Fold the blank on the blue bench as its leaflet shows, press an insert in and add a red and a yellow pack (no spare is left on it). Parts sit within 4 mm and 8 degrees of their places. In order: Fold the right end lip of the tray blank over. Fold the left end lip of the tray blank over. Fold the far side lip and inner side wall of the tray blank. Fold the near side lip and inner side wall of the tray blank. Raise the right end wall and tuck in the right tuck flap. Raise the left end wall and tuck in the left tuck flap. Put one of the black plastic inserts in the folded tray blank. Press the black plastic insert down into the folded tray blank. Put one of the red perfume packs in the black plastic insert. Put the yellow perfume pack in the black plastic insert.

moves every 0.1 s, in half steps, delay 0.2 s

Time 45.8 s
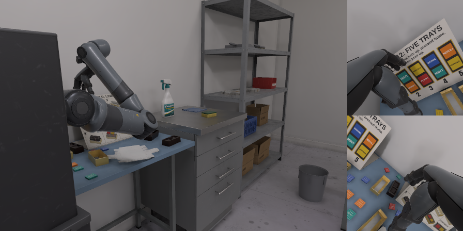C512 R400534502498600500421498561096t517487622i529606624m506607625r482607621e469556461 L313529444500600500580500440096t517513622i529394623m506393625r482393621e297498348

hold
R500496500 L500496500
R500484500e500484500 L500484500e500484500
R500468500e500468498 L500468500e500468500
R500454498e500456500 L500454498e500456500
R500446498e497450504 L500446498e502454500
R500446500e499450504 L500446498e502452500
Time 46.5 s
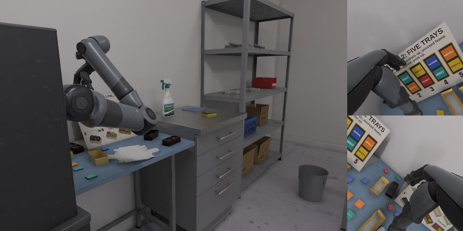C512 R400529502498600500421498561096t517487622i529606624m506607625r482607621e469552461 L313524445500600500580500440096t517513622i529394623m506393625r482393621e297495348

R500454500e500456502 L500454500e502456500
R500462500e500462498 L500462500e500460500
R500460500e500460498 L500460500e500458500
R500458498e500458500 L500458500e500456500
R500458498e500458500 L500456500e500458500
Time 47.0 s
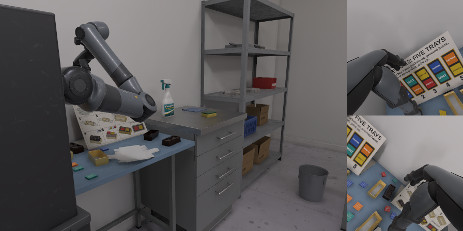C512 R400516502498600500421498561096t517487622i529606624m506607625r482607621e469540462 L313512444500600500580500440096t517513622i529394623m506393625r482393621e297483348

R500464500e500462498 L500464498e498462500
R500474500e503470494 L500476498e496468499
L500490500e498482500
hold
hold
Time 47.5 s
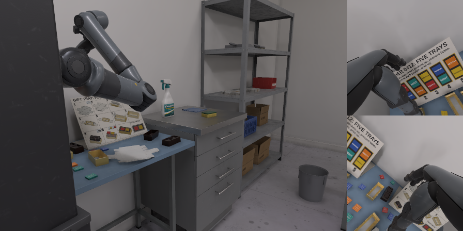C512 R400507502498600500421498561096t517487622i529606624m506607625r482607621e469529461 L313503444500600500580500440096t517513622i529394623m506393625r482393621e297472348

hold
hold
hold
B500500497
B500500491
B500500484
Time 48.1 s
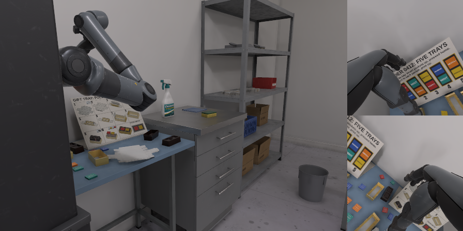C512 R401507502498600500421498561096t517487622i529606623m506607625r482607621e469529461 L313503444500600500580500440096t517513622i529394623m506393625r482393621e297471348

B500500477
B500500471
R502500500 B500500466
R502500500 L502500500 B500500461
B500500456
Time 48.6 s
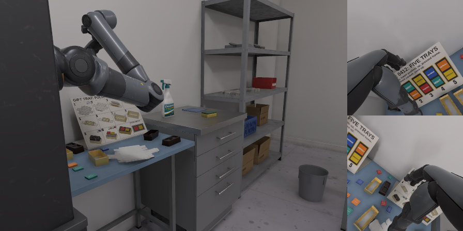C512 R412507502498600501426498567096t517487622i529606623m506607625r482607621e476529457 L320503451500600500575500434096t517513622i529394623m506393625r482393621e297471355

B500500450
L502498500 B500500445
R502500498 B500500441
B500500437
R502498498 B500500432
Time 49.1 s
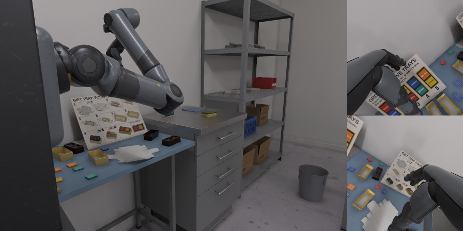C512 R439507499498600501439498579096t517487622i529606623m506607625r482607621e493529444 L340503466501600500562500422096t517513622i529394623m506393625r482393621e299471374

L500500500 B500500428
L502500500 B500500425
B500500422
B500500419
B500500417
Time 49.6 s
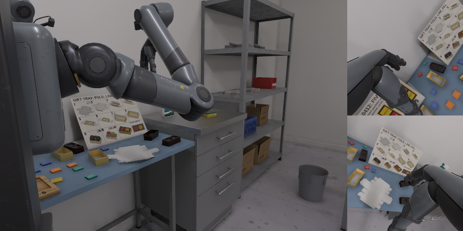C512 R477507486498600501461498592096t517487622i529606623m506607625r482607621e514529420 L372503480501600500540500408096t517513622i529394623m506393625r482393621e309471401

B500500415
R500500498 B500500414
B500500412
B500500412
B500500412
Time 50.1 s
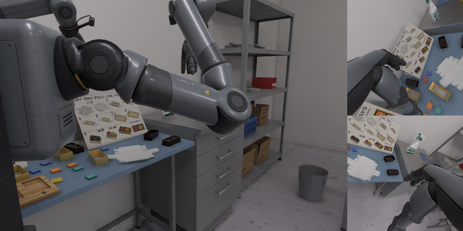C512 R515507459499600502491498600096t517487622i529606623m506607625r482607621e530529385 L414503485501600500509500400096t517513622i529394623m506393625r482393621e329471430

B500500413
B500500414
B500500414
B500500416
B500500419
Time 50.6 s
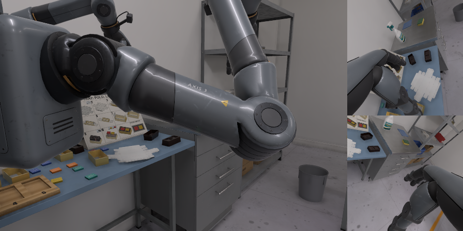C512 R544507420499600502524498597096t517487622i529606623m506607625r482607621e534529345 L457503477500600500477500403096t517513622i529394623m506393625r482393621e358471451

B500500422
B500500424
B500500427
B500500432
B500500436
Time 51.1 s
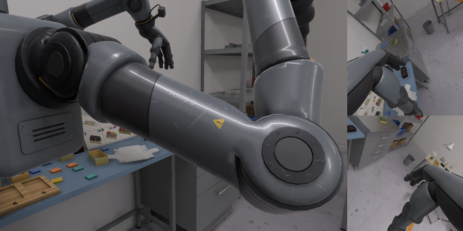C512 R558507378500600502551498586096t517487622i529606623m506607625r482607621e527529308 L491503458500600500450500413096t517513622i529394623m506393625r482393621e390471462

B500500441
R498498502 B500500445
B500500450
R500500502 L498500502 B500500455
R500500502 B500500461
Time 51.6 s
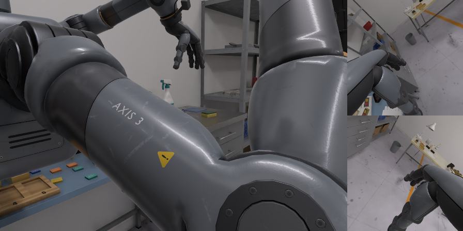C512 R561507343501600502569498572096t517487622i529606623m506607625r482607621e514529282 L513503437500600500432500427096t517513622i529394623m506393625r482393621e417471464

B500500467
B500500472
B500500478
B500500484
R499500504 L497498504 B500500490
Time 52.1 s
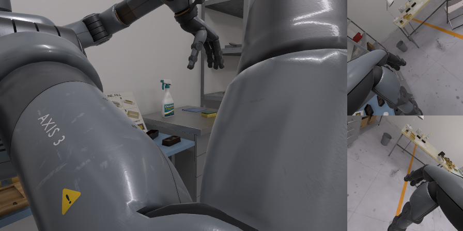C512 R558507324501600502578498563096t517487622i529606623m506607625r482607621e503529268 L524503422500600500423500436096t517513622i529394623m506393625r482393621e433471462

hold
R500498502
hold
hold
hold
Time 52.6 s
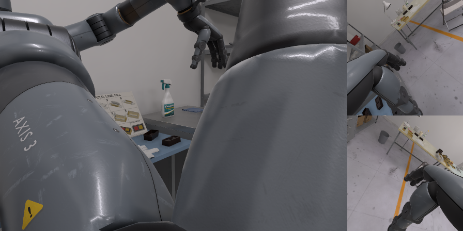C512 R558507321501600502579498561096t517487622i529606623m506607625r482607621e500529265 L525502420500600500421500438096t517513622i529394623m506393625r482393621e436471461

hold
B503500500
B509500499
B515500499
B521500499
B527500499
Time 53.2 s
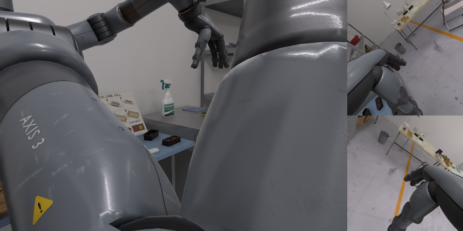C512 R559507322501600502579498561096t517487622i529606623m506607625r482607621e502529266 L526502421501600500421500438096t517513622i529394623m506393625r482393621e437471462

B533500499
B538500499
B544500499
B548500498
B553500498
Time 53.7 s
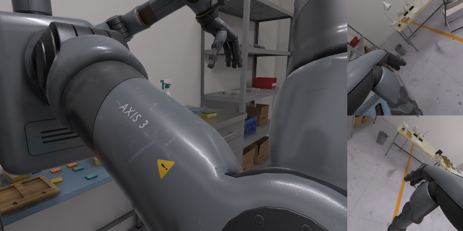C512 R572507332501600502580498560096t517487622i529606623m506607625r482607621e513529275 L540502431500600500421500439096t517513622i529394623m506393625r482393621e450471471

B557500498
B561500498
B564500498
B567500497
B570500497
